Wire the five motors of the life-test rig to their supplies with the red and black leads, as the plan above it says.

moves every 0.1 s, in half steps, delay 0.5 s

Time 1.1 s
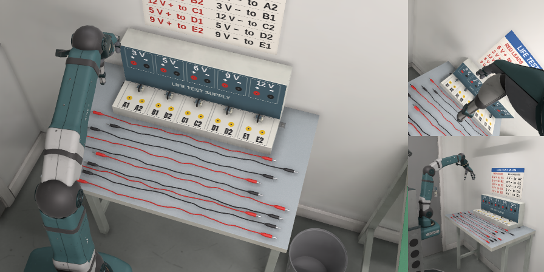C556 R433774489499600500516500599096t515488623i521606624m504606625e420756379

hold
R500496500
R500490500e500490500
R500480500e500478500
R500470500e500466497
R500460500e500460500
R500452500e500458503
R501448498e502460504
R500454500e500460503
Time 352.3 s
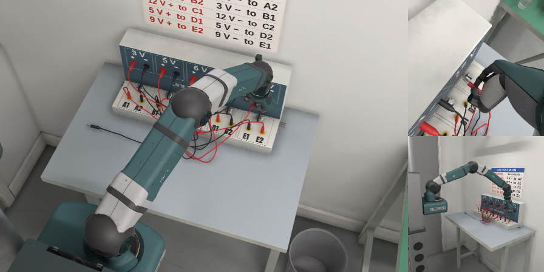C556 R538846508453581534581555479000t519536606i519555608m507545562e490746430

R502496504
hold
hold
hold
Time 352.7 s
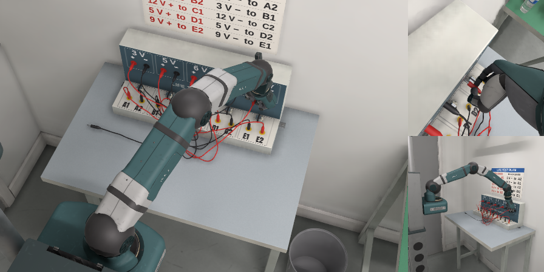C556 R539846510454582535581555480000t519536606i519555608m507545562e491748431

Rt501507497i501493496
Rt501508496i501491495
Rt501507497i501492496
Rt501506497i501494496
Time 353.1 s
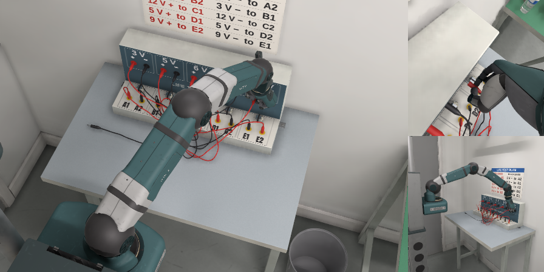C556 R539845511454582535581555480000t519536606i519555608m507545562e491748432

R500500503500502500500t501507497i501493496
R503500510498508503500
R505500516496512505500t501506498i501494497
Rt501502499i501498499
R500502500t501499500i500501500
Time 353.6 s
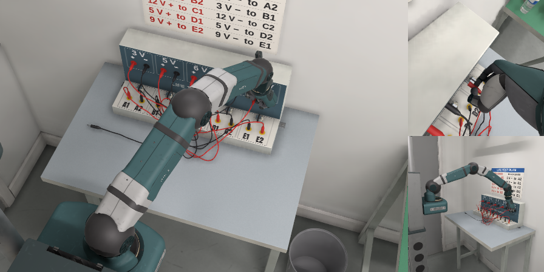C556 R539845511454582535581555480000t519536606i519555608m507545562e491748432

R497500485t501497500i500503500
R493502472t500495500i499505499
R493502477t499494500i499507499m500499505
Rt499504501i500495500m500498512
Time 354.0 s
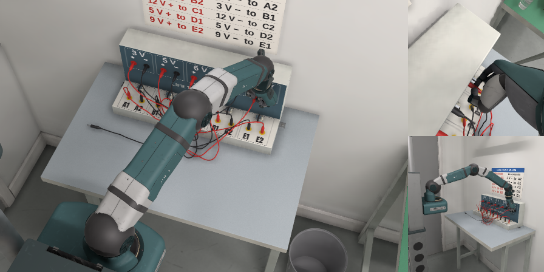C556 R540845513454581536579556475000t518536606i519555608m507545562e491751433

Rt499504500i500496500
R500498503i501495500
R500498503t500503500i501495500
Rt500502500
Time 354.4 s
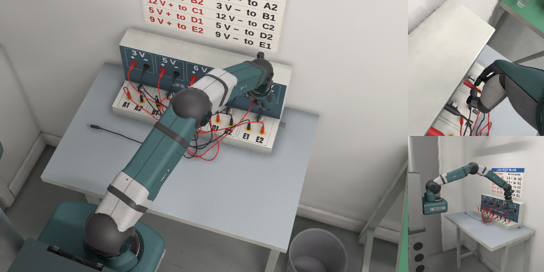C556 R539845509454581537579556475007t518531606i518561607m507545563e490747431

Rt500502500i500495500
Rt500501498i500497498
R500500503t501508494i502491493m500500498
R502500507t502515490i503486489m500500497
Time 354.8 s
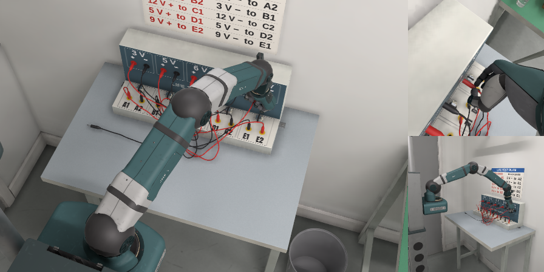C556 R539845509454581536579556475000t517535606i519556608m507543574e490747431

R503500512t503517489i504484488m500500497
R505498519t503518490i503483488m500500497
R507498523m500500497
R507498523m500500497
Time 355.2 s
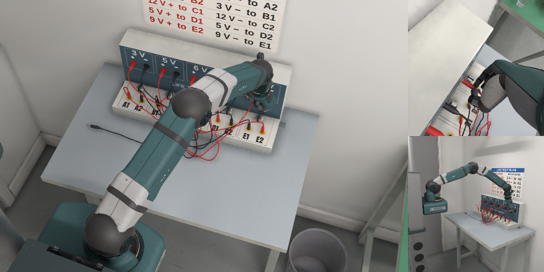C556 R539845509454581536579556475000t517535606i519553608m507543574e491747431

R505498519t504518489i504482487m500500497
Ri504482488
R502498517t505512494i503489492m499500500
R502498514t504501498i500502497m500500504
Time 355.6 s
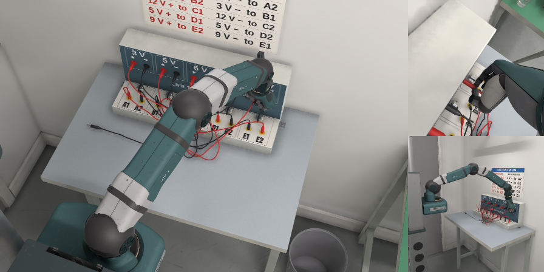C556 R539845511453581536579556475000t516536606i519554608m507543570e491749432

R502498511t503493501i499511499m500500505
R501498506t503491501i499512500m500500503
R498502493t502491501i499511501m500500502
R498498486500500500500t500496501i499504501m500500503
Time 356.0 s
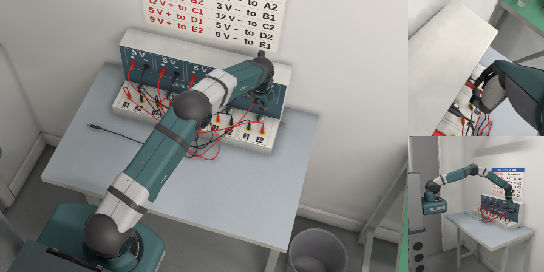C556 R539845511453581536578557474000t514537606i519553608m507543567e491751432

R498498489t500499500
Ri500499500
hold
hold
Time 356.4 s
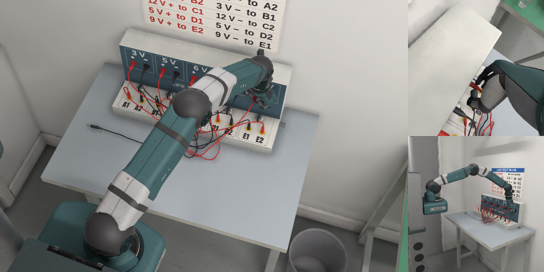C556 R539845512454581536579556475011t517529606i518566608m506543572e491750433

hold
R506484489500502500500t500501499i500498499
R509466479500504500500t500504499i501495498m500500498
R495452464t500502499i500498499m500501500
R474448452t500505499i500496499m500500498
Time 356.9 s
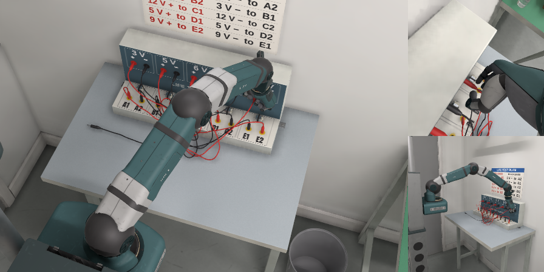C556 R539845511454581536579556475013t518528606i517567608m507543574e491749432

R446456449501496498500t500499501i500502501m500500501
R421468452501488498500
R404486467504478495500
R397500484505470494500
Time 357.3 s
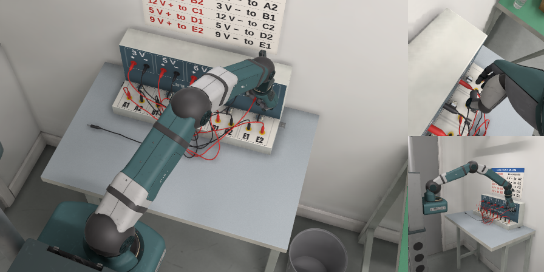C556 R540840508455581537578556474009t518530605i518564607m507543573e490746430

R398512498504466491500
R402518506506464492500
R404520510507464490500
R405518513507466490500
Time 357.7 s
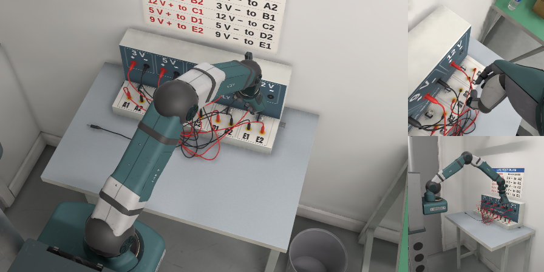C556 R526832497454581536581555479010t518530606i518565607m507543574e483729422

R405520513507466490500
R404522510507464490500
R404520510507464490500
R406518508507466490500
